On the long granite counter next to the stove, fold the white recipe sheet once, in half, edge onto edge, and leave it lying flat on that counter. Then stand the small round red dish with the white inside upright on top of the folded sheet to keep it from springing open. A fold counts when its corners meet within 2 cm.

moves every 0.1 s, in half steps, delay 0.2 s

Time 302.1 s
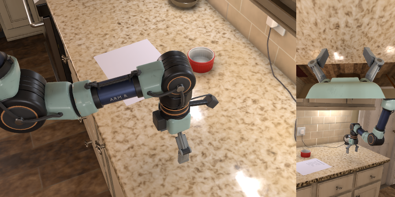C545 R508675381500600500538500408096e432620368

hold
B501505500
B505516500
B510532500
B514545500
B516553499
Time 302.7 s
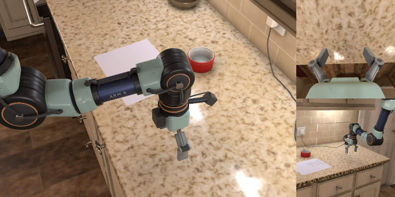C545 R507675385500600500538500408096e432620371

B516554499
B515548500
B511534500
B506519500
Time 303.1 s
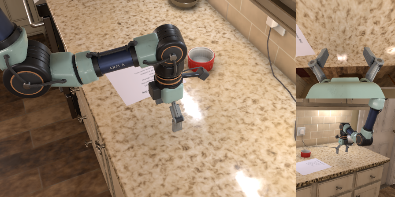C545 R505675409500600500538500408096e430620392

hold
hold
hold
hold
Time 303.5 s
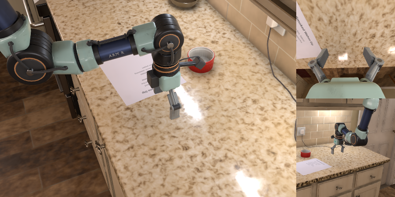C545 R504675416500600500538500408096e429620403

hold
hold
R490502524500498500497
R481502549500498500494
R474504569500498500500
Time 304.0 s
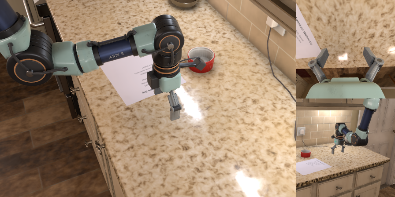C545 R504675415500600500538500408096e429620402

R473504579500496500495
R467506589
R465508597502496499495
R464510600503494501500
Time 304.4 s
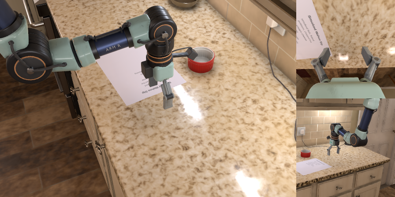C545 R500676428500600499540499408085e427621405

R462510601501494502496
R463510603501494502500
R464512600503496501496
R467512594503496501500
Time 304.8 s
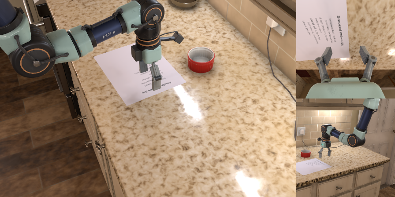C545 R492678449500600499543499410076e426620410

R469512585503496501500
R475510571502496499500
R479508557
R487504535
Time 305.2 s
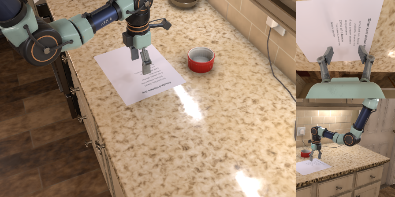C545 R485680469500600499546499411072e428619417

R496502514501498502497
hold
hold
hold
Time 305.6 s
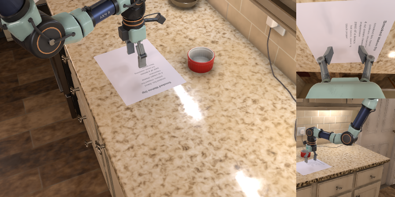C545 R481682477500600499547499412072e429617421

hold
hold
R502518499500502500500
R502538499
R500544500
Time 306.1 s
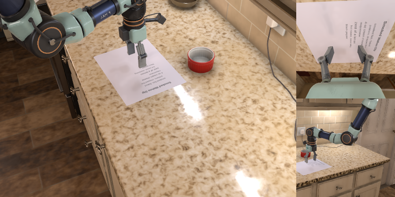C545 R482681477500600500548500412069e429617421

R500536500
R500528500
R500522500
hold
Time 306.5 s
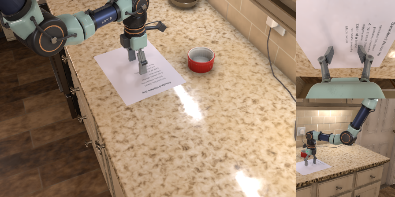C545 R482689477500600499547500412069e430617422

R499508498
hold
hold
R499506498500500500490
R499504498500500500490
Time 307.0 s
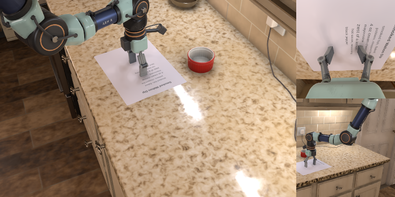C545 R482691477500600500547500412070e431616423

R499502498500500500490
R495504496500500500490
R495502496500500500490
R496502497500500500490
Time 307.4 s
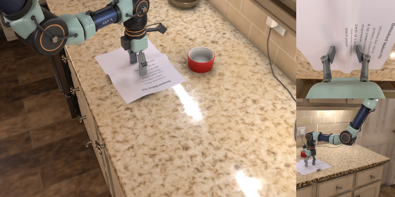C545 R482691477500600500547500412059e431617423

R498502496500500500490
R498502496498500501490
R498502496498500501490
R497502499500500500490
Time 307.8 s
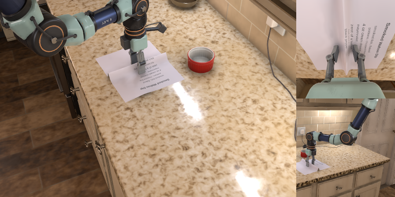C545 R482690477501600500547500412041e430617422

R497502499500500500490
R499500498500500500490
R499498498500500500490
R499496498500498500492
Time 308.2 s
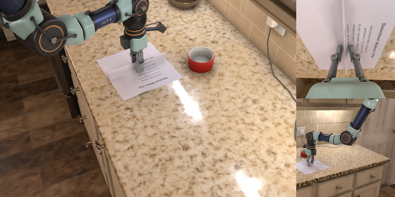C545 R482690477500600500547500412017e430617422

R500482500497492499494
R500468500494482497500
R503456501489468492495
R502450499485454490500
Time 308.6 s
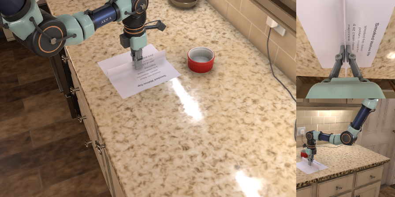C545 R482688476500600500549499413002e430617422

R504452500483448486500
R504456500483446482500
R504460500483448477500
R502462499484448475500
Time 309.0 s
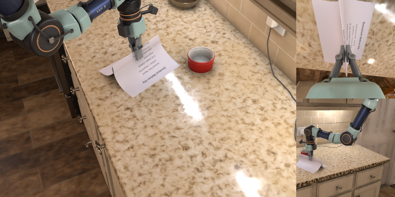C545 R483677476511599491575486435002e428617423

R504464500486448474500
R505466502488450470500
R505468502491450466500
R504470503492452465500
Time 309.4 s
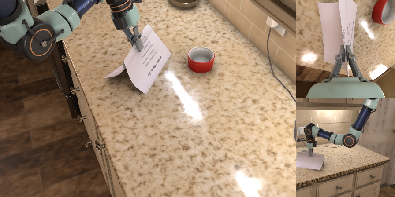C545 R484669477532594489589466469002e423619420

R505472502497452465500
R505474502500454466500
R503484501501472477500
hold
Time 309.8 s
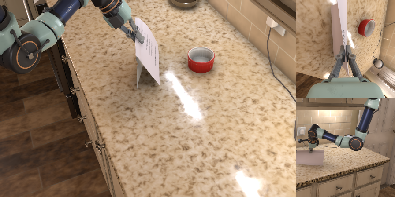C545 R484663477556583501583444501002e415622412

R501498502501498497500
hold
hold
hold
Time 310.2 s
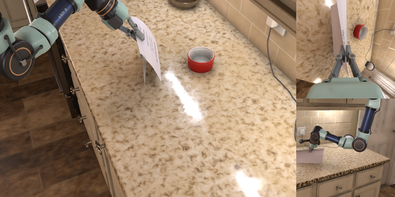C545 R485661477561579506578438508002e412623407

hold
hold
R501504502503484485500
R501508502506468469500
